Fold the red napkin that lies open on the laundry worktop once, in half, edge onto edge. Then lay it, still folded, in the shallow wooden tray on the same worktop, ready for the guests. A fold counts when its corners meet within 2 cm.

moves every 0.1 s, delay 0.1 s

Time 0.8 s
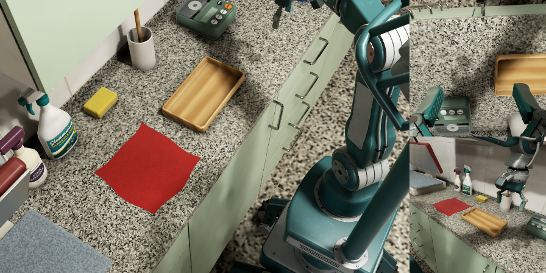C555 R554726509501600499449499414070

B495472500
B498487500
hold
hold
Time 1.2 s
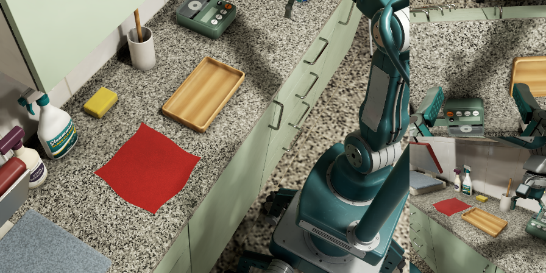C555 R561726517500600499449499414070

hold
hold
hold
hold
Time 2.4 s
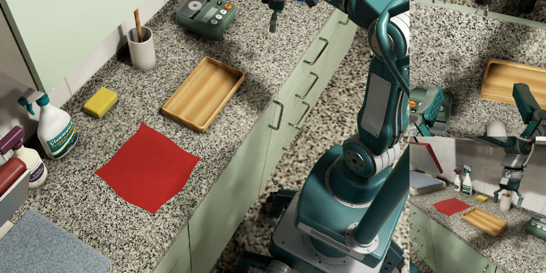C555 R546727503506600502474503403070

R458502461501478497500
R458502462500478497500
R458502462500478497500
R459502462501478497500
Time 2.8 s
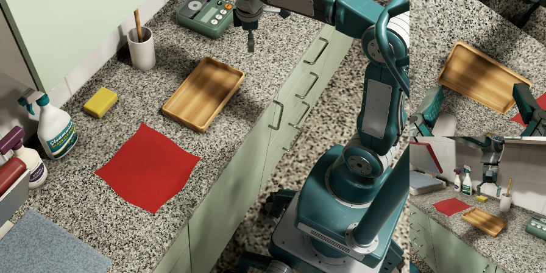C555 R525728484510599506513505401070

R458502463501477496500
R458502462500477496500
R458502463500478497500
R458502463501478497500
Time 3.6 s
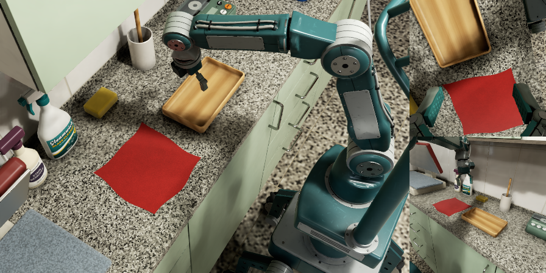C555 R487731450514597518573502432070

R462502466501479497500
R477501479500487498500
R494499494
hold
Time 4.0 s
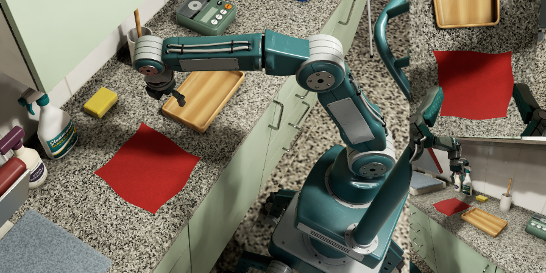C555 R476732440514597522585500448070

R502498501
hold
hold
R502498501
R503497502
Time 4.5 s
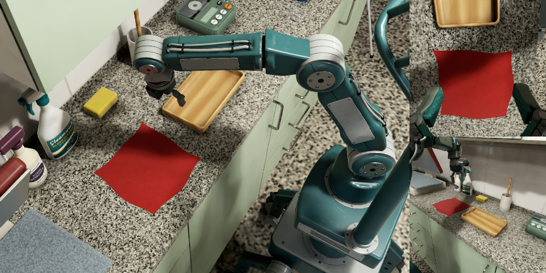C555 R476732441513597521585500448070

hold
hold
hold
R493519492497500502480
R484540484495501504500
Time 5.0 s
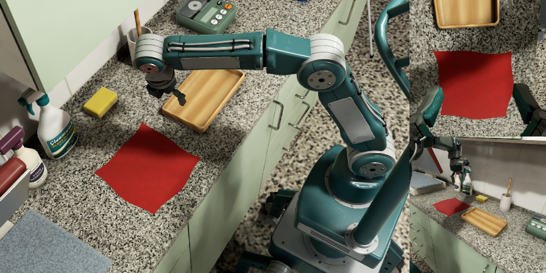C555 R477732441513597521585500448070

R481548481494502504500
R482546481493502505500
R481547481493502505500
R481547481493502505500
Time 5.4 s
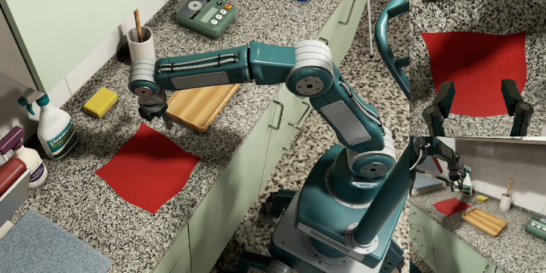C555 R469751433508599512584500446050

R482548481493502505500
R483546483494501505500
R489538488496501504500
R495529494
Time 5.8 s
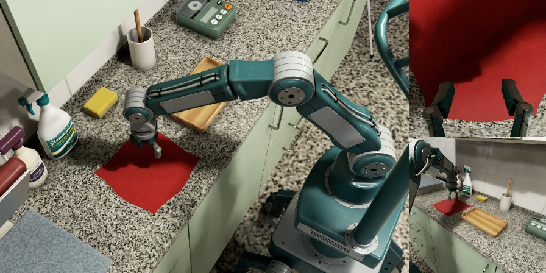C555 R460773425502600502583500444050

R499523498499500501500
R501520500
R502512501
hold
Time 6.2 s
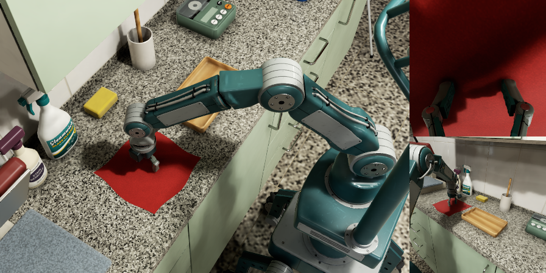C555 R459784423500600500582500443050

R501504501500500500497
hold
R502504500500500500490
R502504500
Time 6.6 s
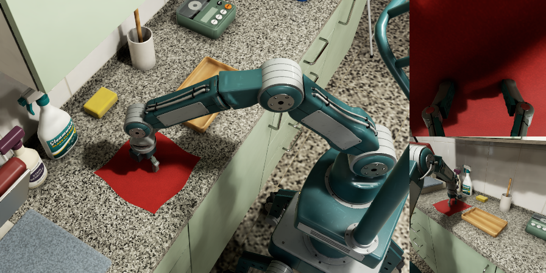C555 R458784424500600500582500443050

R502505501501500500505
hold
hold
R511502494500499500500
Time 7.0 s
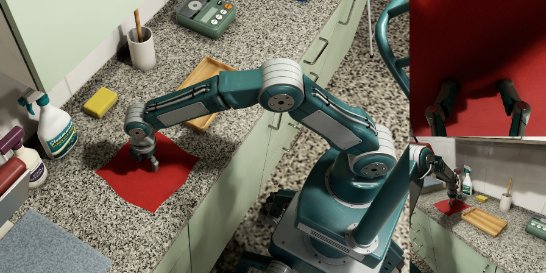C555 R458784424500600500582500443050

R520500489500498500497
R525500486500498500500
R525501486500498500490
R524501486
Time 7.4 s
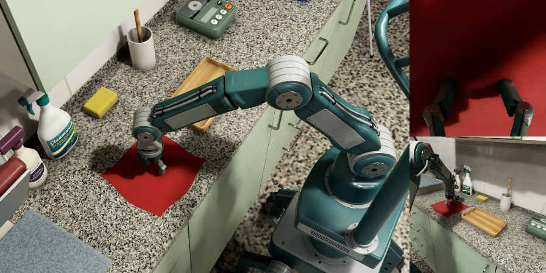C555 R465784420500600500583500445049

R525502486500498499506
R525502486
R523502487499498499500
R515500492
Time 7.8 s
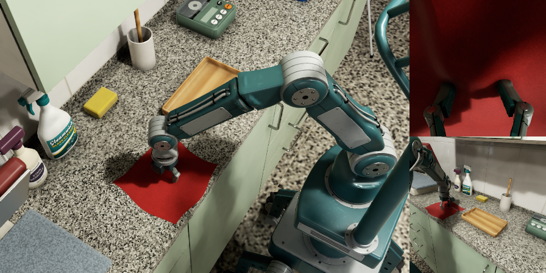C555 R475784413499600501585501447050

R507498497
R505484498
R507470497501500501500
R513469492504500507500
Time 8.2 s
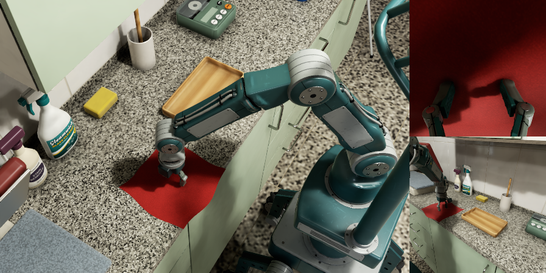C555 R478782412500600500585500448050

R519477487507500512500
R523482484509500514500
R525483483509500514500
R525484483509500514500
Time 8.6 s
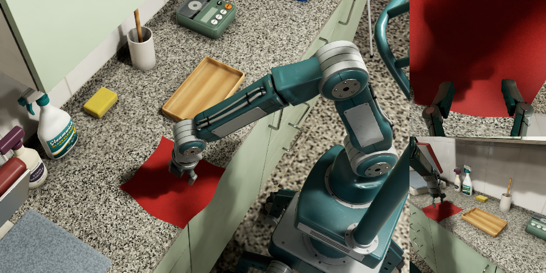C555 R485772406484598510584518449050

R526484483509500514500
R526483483508500514500
R524484484508500513500
R515490490505500508500
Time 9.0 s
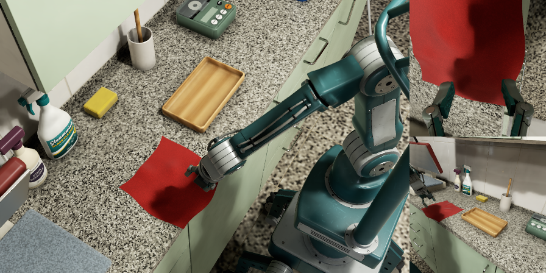C555 R496765399464591522577543453050

hold
hold
hold
hold
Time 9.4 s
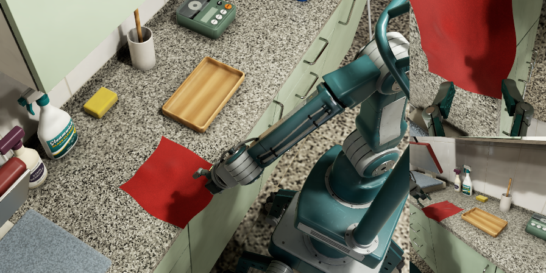C555 R500763396457587526574550455050

hold
R501499501
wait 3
R505505498504501506500
R509512496508502512500
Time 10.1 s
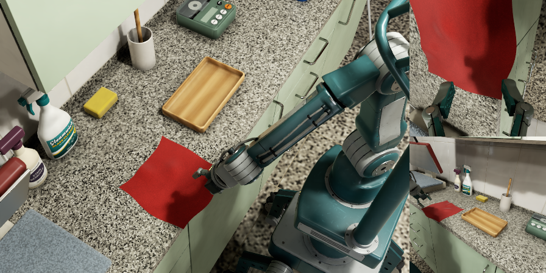C555 R500764396455584528572554456050

R511514494510501515500
R511513494510501515500
R510513495509501515500
R510514495509501515500
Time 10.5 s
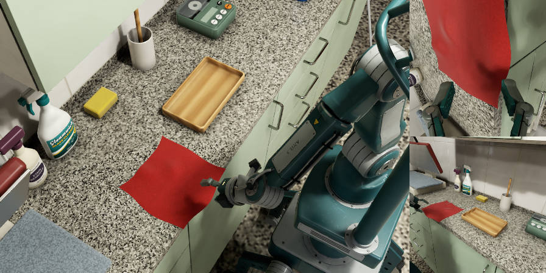C555 R504770394440570539559572463050

R509516496509501515500
R507518497509501515500
R503523499509501515500
R500527501509500514500
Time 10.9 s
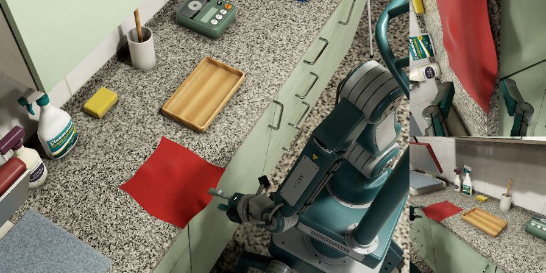C555 R507780392426545549538589475050

R494523505507500511500
R490515508504500507500
R486507511502500503500
R484500512
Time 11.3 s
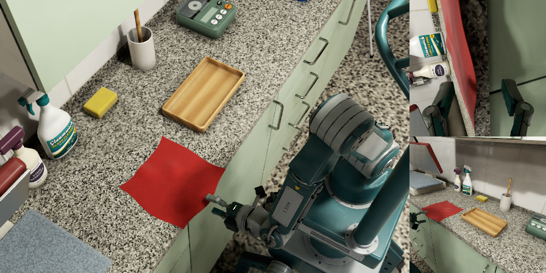C555 R503787394421533552528594482050

R487493511
R492488507
R496483504
R499482501
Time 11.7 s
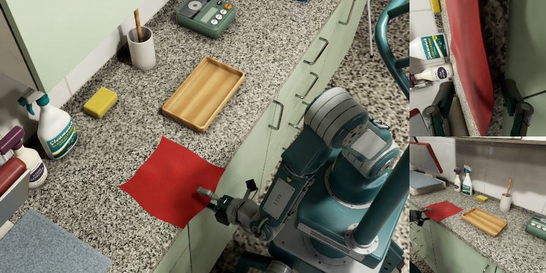C555 R498784398421533552528595483050

R501488500
hold
hold
hold
R501498501500500501460
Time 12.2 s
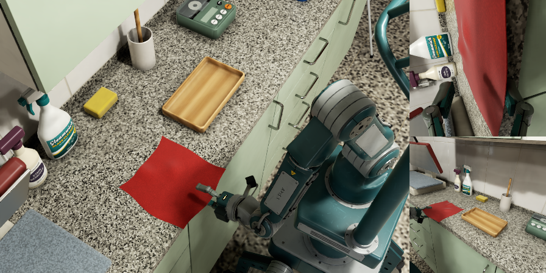C555 R498781398421533552528595483050

R501498501500500501460
R501499501500500500460
R501499500500500500460
hold
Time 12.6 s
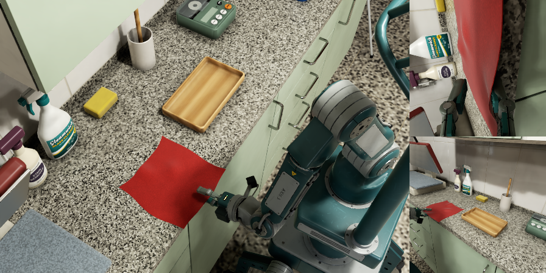C555 R498781398421533551527595482005

hold
hold
hold
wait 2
R500496502496500493500
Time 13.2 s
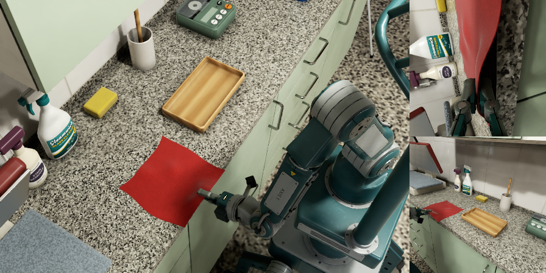C555 R498781398421532552527595483002

R498493503491500487500
R498492503489500485500
R498492503490500485500
R498492503490500485500
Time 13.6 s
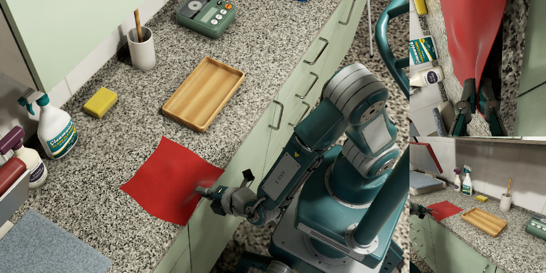C555 R497779399429552547544585472002

R498492502490500485500
R498492502490500485500
R497493503490500485500
R496493503490500485500
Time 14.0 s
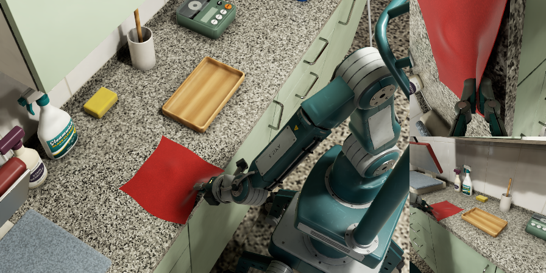C555 R495776400443573538561568460002

R496494503490500485500
R497494503490500485500
R497495504490499485500
R496496504489499485500
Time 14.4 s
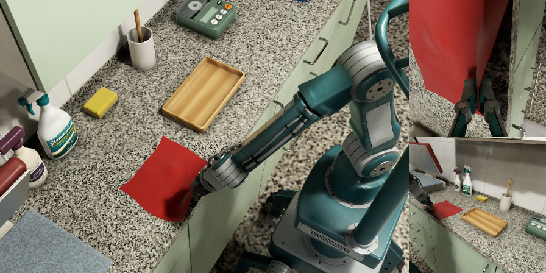C555 R493774401462589526574546451002

R496496504489500485500
R496496503490500484500
R496496503490500485500
R496497504490500485500
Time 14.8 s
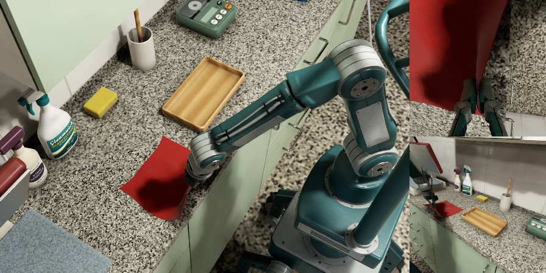C555 R491773402484598511582520446002

R497496504490499486500
R499497502494499491500
R500498501498500497500
hold
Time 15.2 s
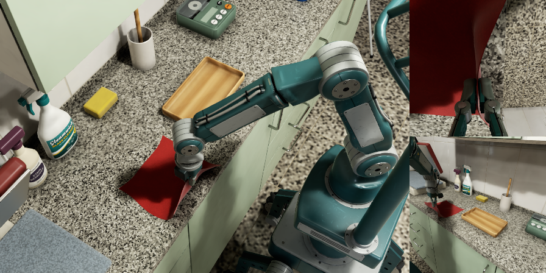C555 R489772403500600500584500446002

hold
R502499500
hold
R502498500
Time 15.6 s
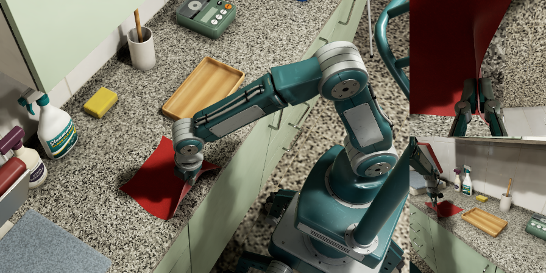C555 R489772403500600500584500445002

R502498500
hold
R502498500
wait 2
R487499510492500487500
R472499520483500474500
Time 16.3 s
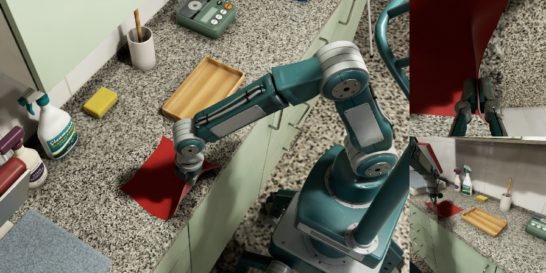C555 R489772403502600499584498445002

R466500524482500475500
R467501523489499485500
R467503524494498492500
R467504524496499494500
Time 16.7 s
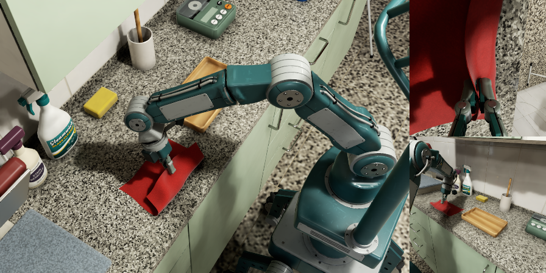C555 R474772413532592479578462450002

R467503524497499494500
R468504523497499496500
R472508520499499500500
R478511516502500503500
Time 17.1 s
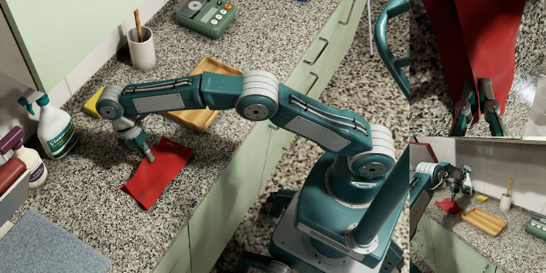C555 R458775424538589476576455453002

R489507509502500503500
hold
hold
hold
